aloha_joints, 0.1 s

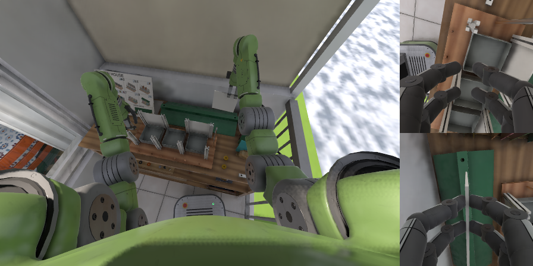R joints 1 36 44 32 121 146 -42, 654 -215 290, 2 -1 -100, -95 32 -2, 0, tips 18 -5 146, 18 8 146, -18 8 145, -18 -6 145. L joints 17 -10 88 37 116 153 -83, 499 327 263, 0 0 -100, 100 -2 0, 13, tips 19 14 147, 18 -14 147, -18 -15 147, -18 15 146. Torso joints 779. Base. Camera 102 -3 829, 50 -3 -87, -5 -100 0
[0.303, -0.175, 1.540, 0.639, 2.017, 2.673, -1.447, 0.10, 0.019, 0.014, 0.147, 0.018, -0.014, 0.147, -0.018, -0.015, 0.147, -0.018, 0.015, 0.146, 0.026, 0.635, 0.770, 0.567, 2.106, 2.551, -0.728, 0.00, 0.018, -0.005, 0.146, 0.018, 0.008, 0.146, -0.018, 0.008, 0.145, -0.018, -0.006, 0.145, 0.779, 0.000, 0.000, 0.000]

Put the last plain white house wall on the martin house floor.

[0.303, -0.175, 1.540, 0.640, 2.018, 2.673, -1.447, 0.10, 0.019, 0.014, 0.147, 0.018, -0.015, 0.147, -0.018, -0.015, 0.147, -0.018, 0.014, 0.146, -0.064, 0.622, 0.821, 0.553, 2.053, 2.613, -0.699, 0.00, 0.018, 0.018, 0.132, 0.018, -0.025, 0.125, -0.018, -0.023, 0.125, -0.018, 0.024, 0.126, 0.779, 0.000, 0.000, 0.000]
